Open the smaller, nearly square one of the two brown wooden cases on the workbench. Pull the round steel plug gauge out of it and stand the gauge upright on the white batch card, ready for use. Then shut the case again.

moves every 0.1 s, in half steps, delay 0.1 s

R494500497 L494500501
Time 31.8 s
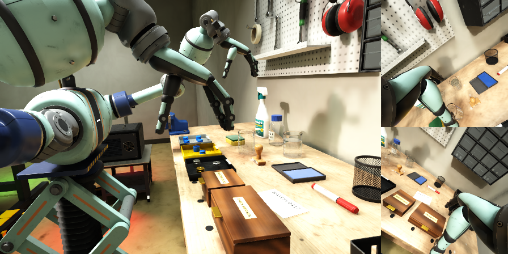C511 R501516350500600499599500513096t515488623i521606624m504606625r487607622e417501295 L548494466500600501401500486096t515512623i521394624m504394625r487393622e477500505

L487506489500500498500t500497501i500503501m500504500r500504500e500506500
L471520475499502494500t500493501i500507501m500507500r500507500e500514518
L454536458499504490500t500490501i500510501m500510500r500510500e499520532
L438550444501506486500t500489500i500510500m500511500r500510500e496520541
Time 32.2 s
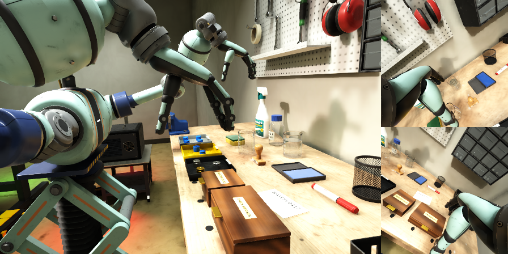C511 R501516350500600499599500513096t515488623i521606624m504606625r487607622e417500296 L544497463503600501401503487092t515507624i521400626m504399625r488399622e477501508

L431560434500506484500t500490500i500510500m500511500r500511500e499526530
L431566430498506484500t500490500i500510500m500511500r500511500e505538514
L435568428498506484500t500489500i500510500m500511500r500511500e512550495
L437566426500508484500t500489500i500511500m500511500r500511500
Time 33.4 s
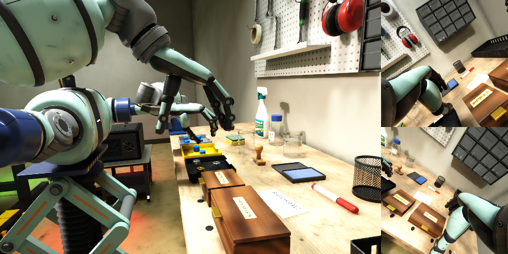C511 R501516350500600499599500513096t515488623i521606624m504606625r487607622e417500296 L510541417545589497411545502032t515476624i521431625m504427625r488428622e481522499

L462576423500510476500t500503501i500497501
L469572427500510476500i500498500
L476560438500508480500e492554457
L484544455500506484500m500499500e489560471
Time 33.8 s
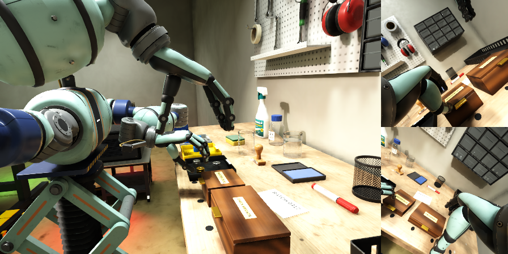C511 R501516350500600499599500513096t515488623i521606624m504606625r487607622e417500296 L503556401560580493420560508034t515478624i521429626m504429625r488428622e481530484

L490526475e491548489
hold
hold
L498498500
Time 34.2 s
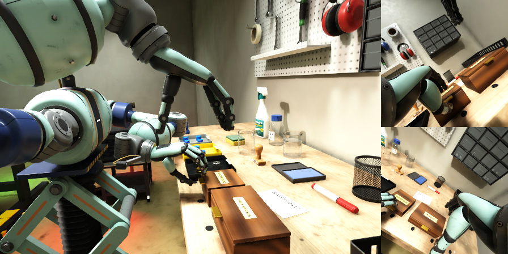C511 R501516350500600499599500513096t515488623i521606624m504606625r487607622e417500296 L502561396563577492424564510035t515478625i521428625m504428625r488428622e479539478

hold
L498498500500500498500
L502500500
L512510503500502500500e498524524
L523518506e495544533
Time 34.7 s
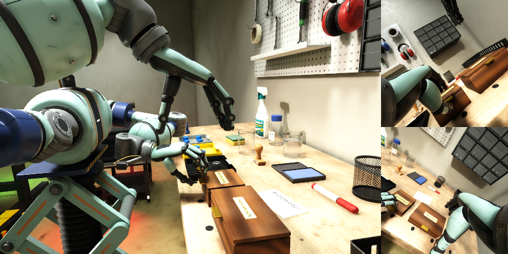C511 R501516350500600499599500513096t515488623i521606624m504606625r487607622e417500296 L503561396564576492424565510035t515478625i521428625m504428625r488428622e479539479

L529514505500502500500e493544531
L526502503
L516482502500500504500
L510466501501498512500
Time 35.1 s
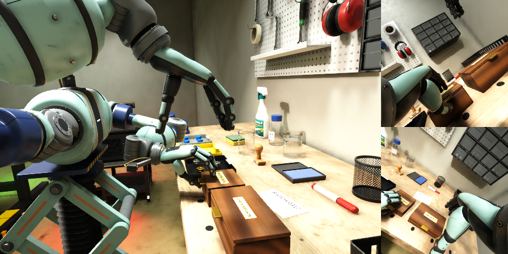C511 R501516350500600499599500513096t515488623i521606624m504606625r487607622e417500296 L508563397563577492424564511035t515478625i521428625m504428625r488428622e478545482

L514450501502496520500e508466503
L524440502503494526500e512438501
L539434504503492532500t500499500e512418503
L551436505503490534500e511406507
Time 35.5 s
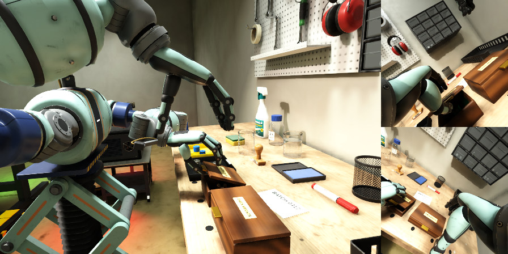C511 R501516350500600499599500513096t515488623i521606624m504606625r487607622e417500296 L513553398550586495414551509036t515479625i521428625m504428625r488428622e480537482

L559444508501492536500e505410506
L565454510500492536500e499424506
L573462511500492536500e496432496
L573482511501492536500e492450483
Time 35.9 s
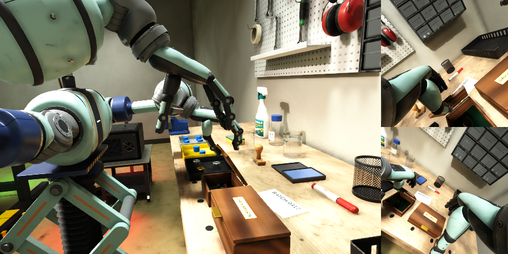C511 R501516350500600499599500513096t515488623i521606624m504606625r487607622e417500296 L526543400526597499404526503035t515478625i521428625m504428625r488428622e481517482

L573490511499492534500e491456471
L565502510499492530500e488466459
L551488509500494520500e486472457
L535470507499496512500e484474457
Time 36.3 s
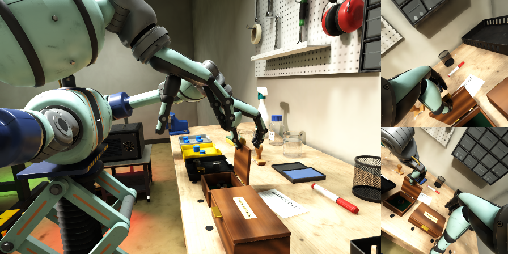C511 R501516350500600499599500513096t515488623i521606624m504606625r487607622e417500295 L540541402502600500400502497035t515478625i521428625m504428625r488428622e479506476

L518460504e485474467
L506464503
L500478502
hold
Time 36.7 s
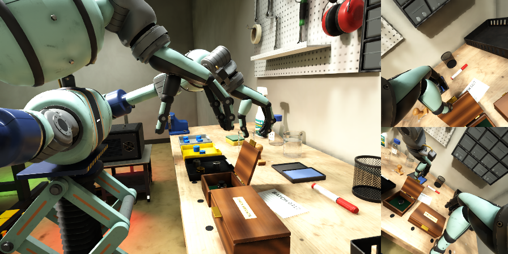C511 R501515350500600499599500513096t515488623i521606624m504606625r487607622e417500296 L545534403498600500400498496035t515478625i521428625m504428625r488428622e476499471

L496500500
hold
hold
hold
L492498501
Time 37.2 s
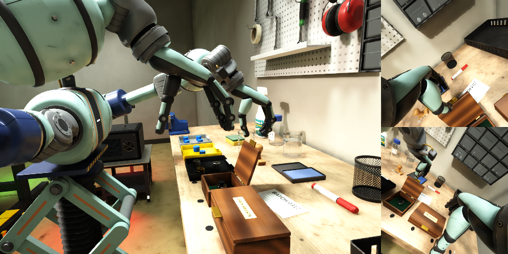C511 R501516350500600499599500513096t515488623i521606624m504606625r487607622e417500296 L545534402498600500400498496035t515478625i521428625m504428625r488428622e475499471

hold
hold
L494498503
hold
hold
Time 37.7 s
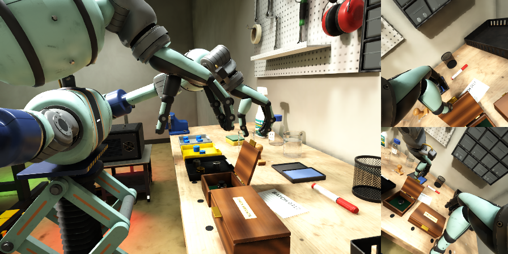C511 R501516350500600499599500513096t515488623i521606624m504606625r487607622e417500296 L544534403498600500400498496035t515478625i521428625m504428625r488428622e476499471

R502510518500506500500t500503501i500497501m500497500r500497500 L494494523
R508520539500510500500t500507501i500493501m500493500r500493500 L494490547
R514528559500514500500t500510501i500490501m500490500r500490500 L495484575
R517530567500516498500t500510500i500490500m500489500r500490500 L493482591e510500579
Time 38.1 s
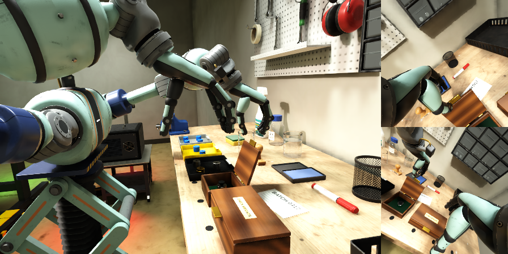C511 R502518354500600499600500509096t515491624i521602625m504603625r488603622e417494297 L544533407498600500400498496035t515478625i521428625m504428625r488428622e477498477

R517534567502516498500t500510500i500491500m500489500r500490500 L494480599e505498588
R516538565502516498500t500510500i500490500m500489500r500489500 L492480599e500502586
R518540563502516500500t500511500i500490500m500489500r500489500 L491480595e496506581
R518542563502516500500t500511500i500489500m500489500r500489500 L493482589e494508567
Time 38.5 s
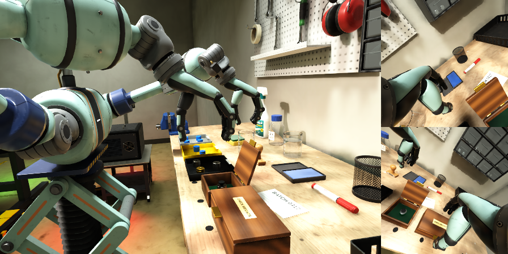C511 R507525368500600499600500497070t515504624i521589626m504589625r488590622e422476307 L544529427499600500400499496035t515478625i521428625m504428625r488428622e477496497

R518542563502518498500t500511500i500489500m500489500r500489500 L495486569e494508547
R516544561502518498500t500510500i500490500m500490500r500490500e588458576 L496490545
R516548557502516500500t500503500i500495500m500495500r500495500e601486563 L496494518
R517552553502518500500t500502500i500497500m500497500r500497500e608508554 L496498504
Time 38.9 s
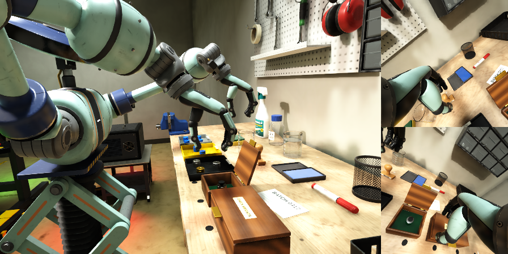C511 R511535382500600499599500485043t515517624i521575626m504575625r488576622e435464321 L543526442498600500400498496035t515478625i521428625m504428625r488428622e475496510

R519556550502518500500t500499500m500499500e608522554
R517558551500518498500t500508499i500494499m500497499e606532554
R515558547500518498500t500501500i500499500m500499500r500499500e603542550
R514558541502516500500t500502500i500499500m500499500e595550547
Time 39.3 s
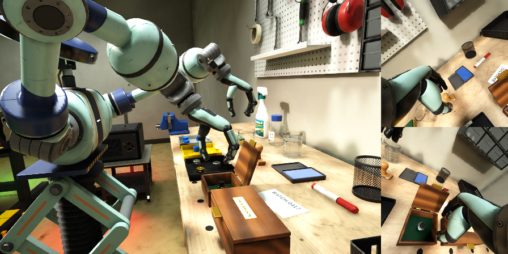C511 R516547393500600499596500472037t515520624i521571625m504572625r488573622e454467330 L543526443498600500400498496035t515478625i521428625m504428625r488428622e475496511

R511552531502514500500i500502500m500501500e580552538
R506540522500510500500e561548528
R501520512e538532518
Ri500501500
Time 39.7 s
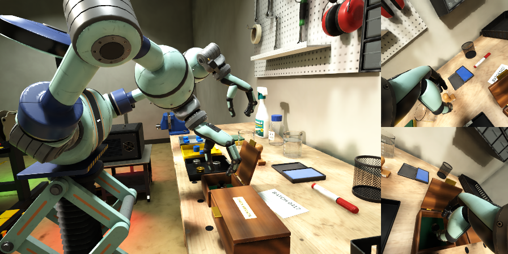C511 R519558400500600500593500463035t515522624i521571625m504572625r488572622e468475337 L543526443498600500400498496035t515478625i521428625m504428625r488428622e475496511

R496498498
hold
hold
hold
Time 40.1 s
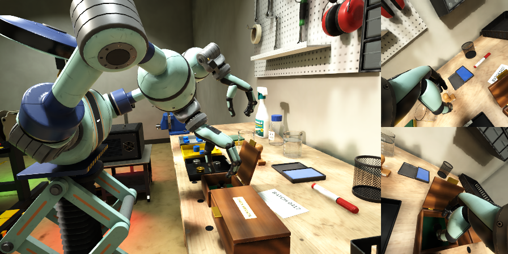C511 R519559401500600500593500462035t515522624i521572625m504572625r488572622e469477337 L543526443498600500400498496035t515478625i521428625m504428625r488428622e475496511

hold
R496496500 L498498498
hold
hold
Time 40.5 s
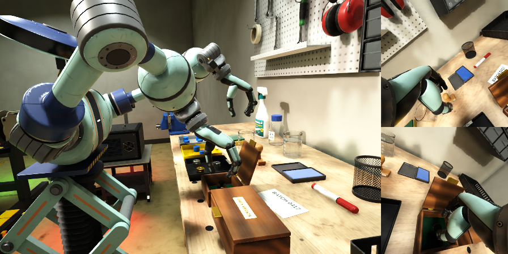C511 R519559401500600500593500462035t515522624i521572625m504572625r488572622e469476337 L543526443498600500400498496035t515478625i521428625m504428625r488428622e475496511

hold
R494516499500502500500
R490532499
R490538499500502500500
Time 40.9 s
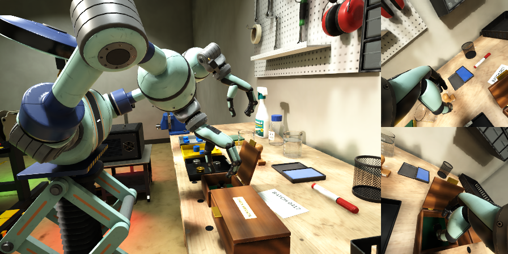C511 R519560401500600500592500462035t515522624i521572625m504572625r488572622e469477337 L543526443498600500400498496035t515478625i521428625m504428625r488428622e475496511

R494536499
R498532498
R498528500
R496516500
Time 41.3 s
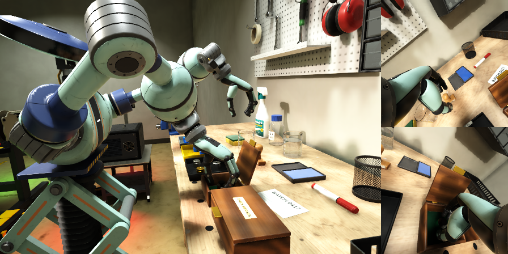C511 R518568401500600500592500461035t515522624i521572625m504572625r488572622e473480339 L543526443498600500400498496035t515478625i521428625m504428625r488428622e475496511

hold
hold
Rt500502500i500499500m500499500r500498500
Rt500505500i500496500m500496500r500495500
Rt500508500i500492500m500492500
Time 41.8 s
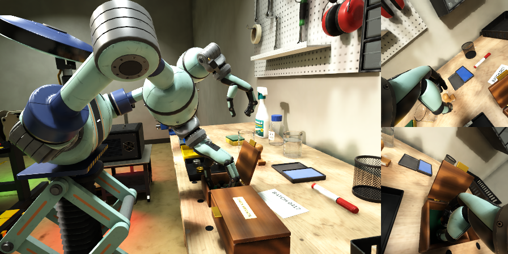C511 R518570401500600500592500461035t515522624i521572625m504572625r488572622e474480340 L543526443498600500400498496035t515478625i521428625m504428625r488428622e475496511

Rt500504500i500491500m500491500r500495500
Rt500504500i500502500m500496500r500495500
Rt500504499i500499499m500501500r500494500
Rt501514496i500493498m500499499
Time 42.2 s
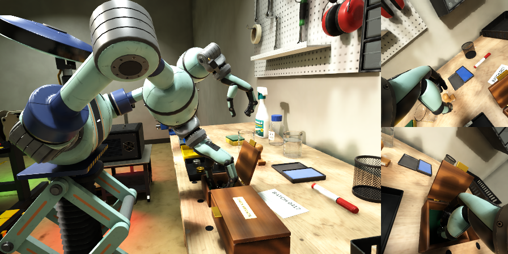C511 R518570401500600500592500461024t515527625i521566626m504565625r488565622e474480340 L543526443498600500400498496035t515478625i521428625m504428625r488428622e475496511

Rt502518494i500489497m500496498
R498496500t501514496i499491498
R498480500t501515496i499490498m500494498
R498458500t501514496i499490497e496496496
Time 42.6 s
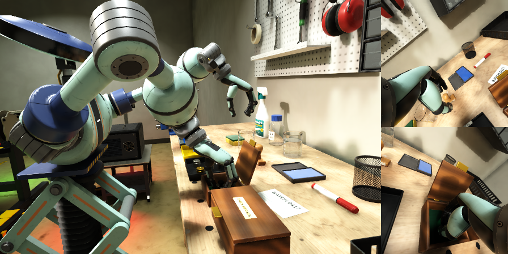C511 R518570401500600500592500461021t515530624i521566625m504566625r488561622e474480340 L543526443498600500400498496035t515478625i521428625m504428625r488428622e475496511

R498442498502500498500t501515496i499489497
R496440498t502516495i499488497m501493498
R496446498t502519494i499487497e495500494
R498458500t502522492i500486495m501492497e507516491
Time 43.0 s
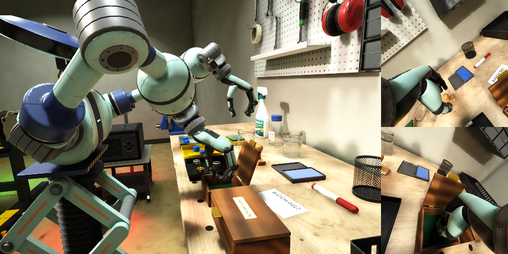C511 R518560401501600501592500461021t515530624i521565625m504565625r488561622e469477337 L543526443498600500400498496035t515478625i521428625m504428625r488428622e475496511

R498478500t503523492i500485495e512518499
Re513512507
hold
hold
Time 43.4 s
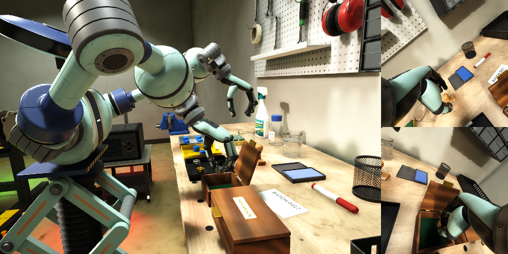C511 R518555400500600500592500461020t515530624i522565625m504565625r488561622e468478334 L543526443498600500400498496035t515478625i521428625m504428625r488428622e475496511

hold
hold
hold
hold
R499480486500494500500
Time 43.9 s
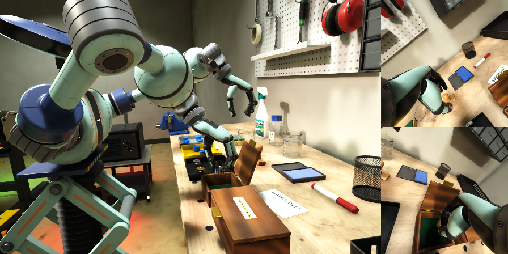C511 R518555401500600500592500461020t515530624i522565625m504565625r488561622e468478334 L543526443498600500400498496035t515478625i521428625m504428625r488428622e475495511

R505464471500484500500
R514450454500476500500
R521448444500470500500
R530458439500466500500e468542439
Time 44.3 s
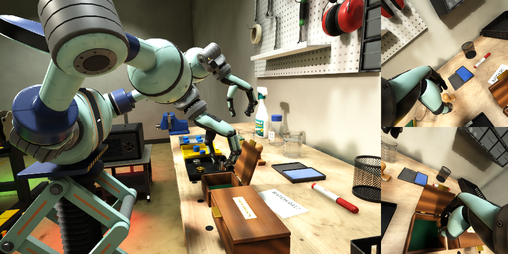C511 R520549395500600500596500471020t515530624i522565625m504565625r488561622e462479326 L543526443498600500400498496035t515478625i521428625m504428625r488428622e475495511

R540476438500464500500
R551504441500464500500
R561524446498464500500
R570542459498464500500
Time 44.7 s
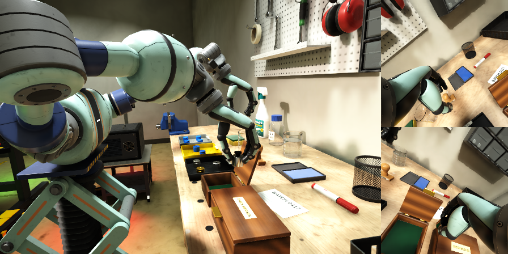C511 R528544383500600501600500496020t515530624i522565625m504565625r488561622e454488313 L543526443498600500400498496035t515478625i521428625m504428625r488428622e475496511

R578552472500466498500
R578560492500472498500
R573562511500478498500e570494561
R558564518500484498500e569490566
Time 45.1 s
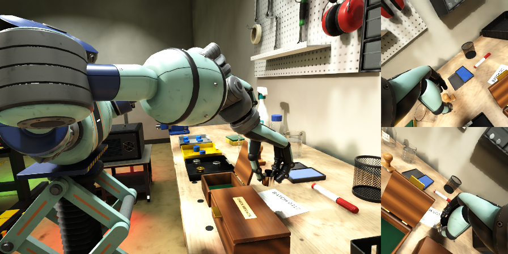C511 R545554377499600500598501520020t515530624i522565625m504565625r488561622e458494313 L543526443498600500400498496035t515478625i521428625m504428625r488428622e475496511

R540562514500490498500
R517554508500494498500
R502540504e535510533
R496524502t504523492e527498532
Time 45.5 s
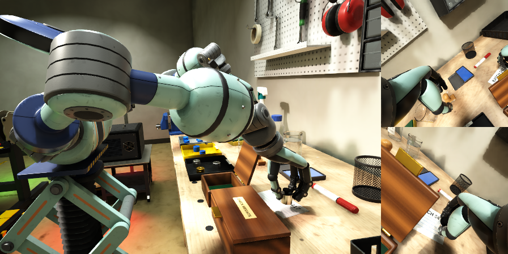C511 R555568380500600500596500529020t515530624i522565625m504565625r488561622e467494321 L543526443498600500400498496035t515478625i521428625m504428625r488428622e475495511

R494512503e525498528
R494506503e522504522
Re520506520 L496500500
hold
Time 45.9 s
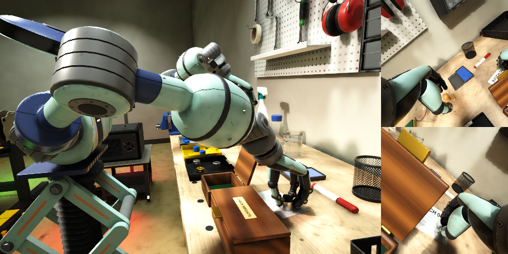C511 R555571380501600500596499529020t515530624i522565625m504565625r488561622e468492323 L543526443498600500400498496035t515478625i521428625m504428625r488428622e475495511

hold
Rt503517495i498489497m500494498
Rt501506498i499496499m500498499
Rt500499500i501500500m500501500
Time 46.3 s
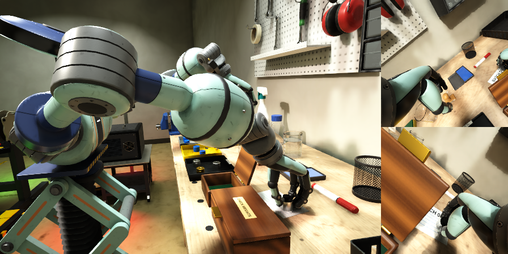C511 R555571380501600501596499529020t516530624i522565625m504565625r488561622e468492323 L543526443498600500400498496035t515478625i521428625m504428625r488428622e475496511

Ri501501500r500501500
Rm500501500r500502500
Rt500499500i500501500m500501500
Rt500497500i500503500m500503500r500504500
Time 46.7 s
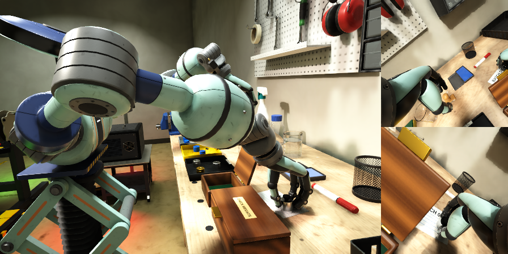C511 R555572380500600500596500529024t516528624i522566626m504567625r488562622e468492323 L543526443498600500400498496035t515478625i521428625m504428625r488428622e475496511

Rt500493500i499507500m500506500r500508500
Ri499505500r500510500
Rm500503500r500507500
R496494500
